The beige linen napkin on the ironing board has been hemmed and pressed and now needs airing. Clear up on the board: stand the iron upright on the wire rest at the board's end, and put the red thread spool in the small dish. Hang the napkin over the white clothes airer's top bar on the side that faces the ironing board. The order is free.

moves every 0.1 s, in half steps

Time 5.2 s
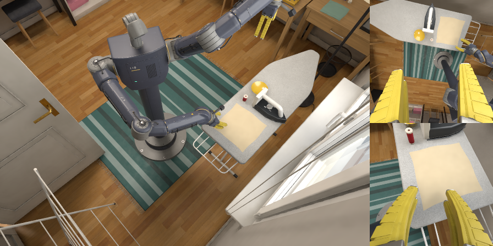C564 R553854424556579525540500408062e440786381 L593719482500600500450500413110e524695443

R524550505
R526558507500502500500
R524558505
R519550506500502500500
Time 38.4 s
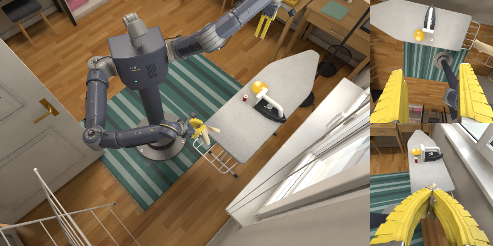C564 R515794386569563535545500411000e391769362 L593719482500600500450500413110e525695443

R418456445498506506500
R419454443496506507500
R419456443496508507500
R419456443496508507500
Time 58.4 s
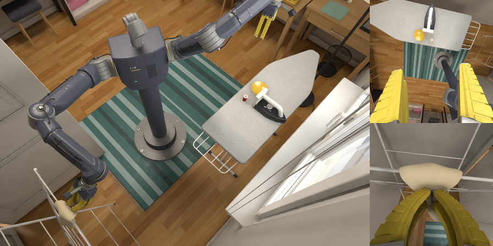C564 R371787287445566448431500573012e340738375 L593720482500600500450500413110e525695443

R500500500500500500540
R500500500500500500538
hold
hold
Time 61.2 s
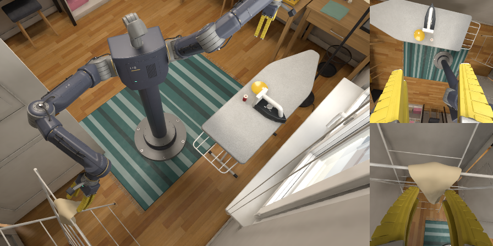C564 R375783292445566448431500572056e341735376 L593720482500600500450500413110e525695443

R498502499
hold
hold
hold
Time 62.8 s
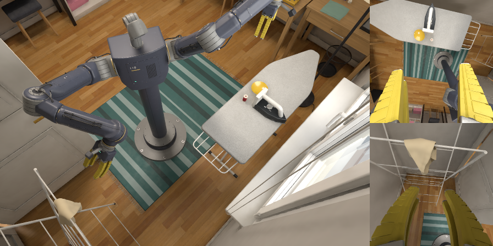C564 R390777327446565447431501572056e342720384 L593720482500600500450500413110e525695443

R515500547
R511502530
R505502515
hold
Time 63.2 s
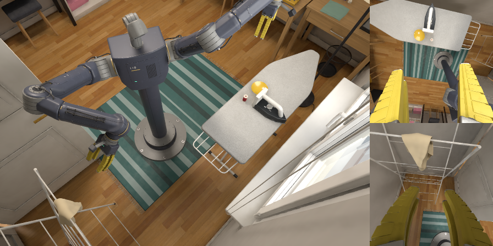C564 R392777332445566448431500572056e343718385 L593720482500600500450500413110e525695443

hold
hold
L504506498500506500462
L507514495498514499500
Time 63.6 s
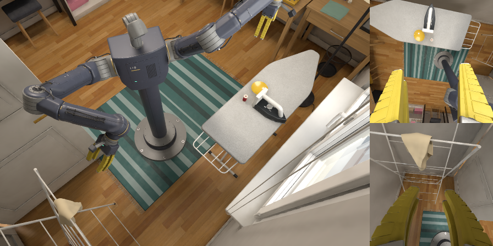C564 R392777332445566448431500573056e343718385 L594720482500600500448500415110e525695443

L513528491497528500500
L519538484496538499500
L526548483496548499500
L528554480494554498500
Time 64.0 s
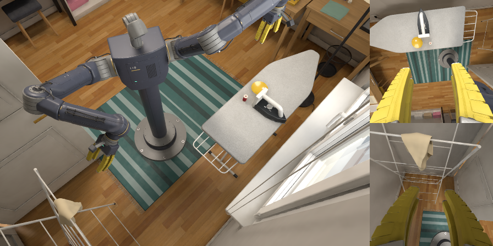C564 R392777332445566448431500573056e343718385 L598729479500600497424498435080e526696442

L528556480494556498500
L528554480494556498500e508498507
L528554480494556498500e509496511
L528554480494556498500e512498510
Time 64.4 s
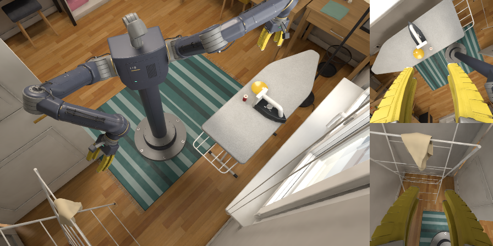C564 R392777332445566448431500573056e343718385 L605741474498600492404496472073e528696443

L528556480494554498500e516498512
L527556481494554498500
L527554481494556498500
L528554480494556498500
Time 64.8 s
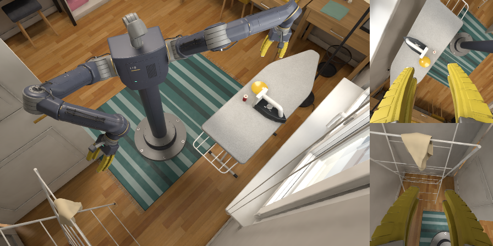C564 R392777332445566448431500573056e343718385 L611754470495599489401497514073e532696446

L528554480494556498500
L528554480494556498500
L527556481494554500500e532500527
L527560481494554500500e536502529
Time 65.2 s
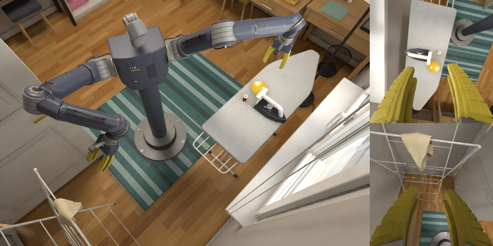C564 R392777332445566448431500573056e343718385 L617766466490599488416498554073e539696451

L529564482496556502500e540510524
L528566480497556503500e547516519
L528570480497556503500
L529572482499556504500
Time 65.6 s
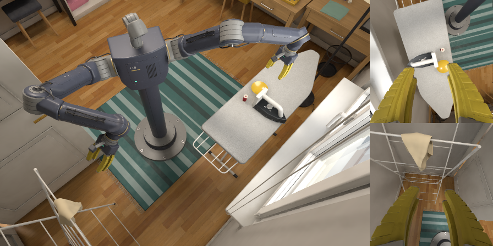C564 R392777332445566448431500573056e343718385 L623781461483598492446497584073e549700455

L529572482499556504500
L529572482499554504500
L527572481499554504500
L527572481499556504500
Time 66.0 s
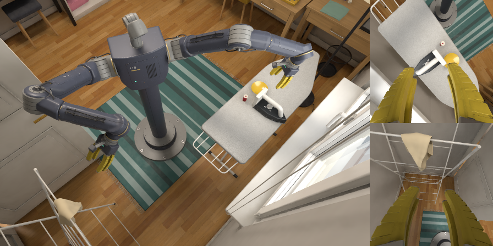C564 R392777332445566448431500573056e343718385 L629797457477597500485496599073e560709457

L528572480499556504500e547546507
L529572482499554504500
L529572482499554504500
L527574481499556504500
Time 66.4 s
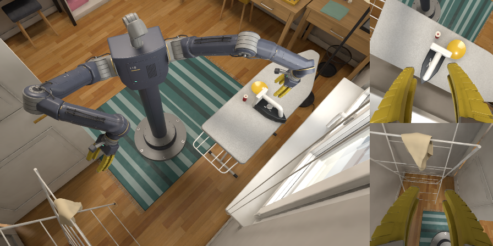C564 R392777332445566448431500573056e343718385 L635812453475596511527497596073e570720457

L530572481499556504500e529568472
L529570482499554504500e518578455
L526566483499550504500e512578452
L522556484499544504500e507568461
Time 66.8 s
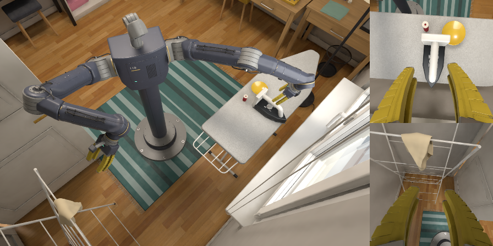C564 R392777332445566448431500573056e343718385 L641827449477595520562499578073e575737449

L516540490499532502500e504548474
L511526494499518502500e502530483
L505512497498508499500
hold
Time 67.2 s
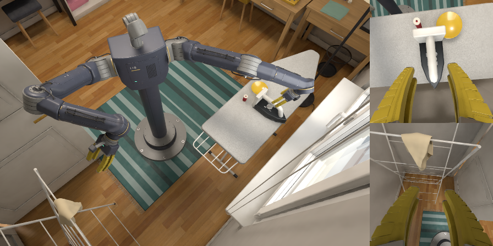C564 R392777332445566448431500573056e343718385 L643832448479595522572500570073e576745445

L498500499500500500500
hold
L500500500
L499500502
